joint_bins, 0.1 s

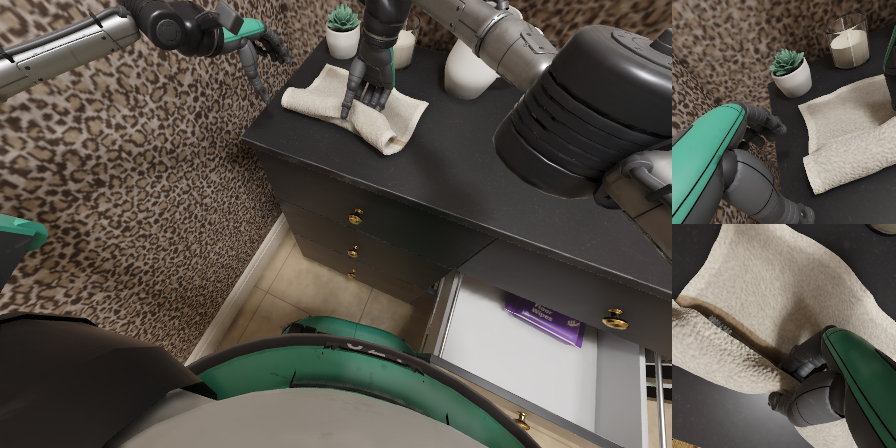R joints 91 -13 -79 25 85 -87 60, 560 113 881, -62 34 -70, 68 -21 -70, 6, tips 15 37 125, 21 58 125, 4 58 125, -13 54 122, -28 54 109. L joints 71 73 -68 107 68 -39 35, 583 269 925, 18 -26 -95, -97 12 -21, 84, tips 15 3 124, 21 -96 126, 4 -96 125, -12 -97 122, -27 -94 107. Torso joints 221. Base. Head 14 55. Camera 132 18 1250, 43 14 -89, 24 -97 -4

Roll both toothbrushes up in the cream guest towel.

129 130 126 133 125 130 131 24 128 128 128 128 128 128 128 128 128 128 129 128 129 128 128 128 128 128 128 128 128 128 223 128 128 128 128 128 128 128 128 128 128 128 128 128 128 128 128 128 128 128 128 128
